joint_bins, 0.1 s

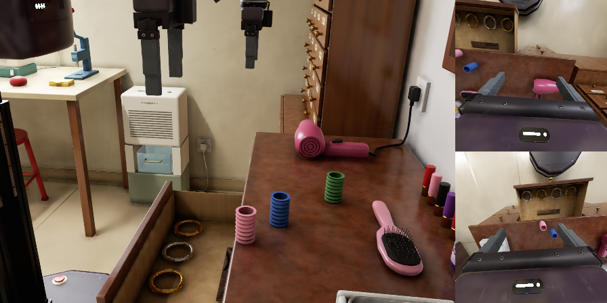R joints -29 140 30 111 -63 35 146, 459 -277 1071, 0 0 -100, 0 100 0, 110. L joints 112 26 -110 80 -84 21 142, 556 152 1032, 0 0 -100, 0 100 0, 110. Torso joints 737. Camera 623 -855 1195, -11 92 -38, 99 13 1

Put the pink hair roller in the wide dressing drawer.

128 128 129 128 127 128 128 255 133 127 126 128 128 132 128 255 122
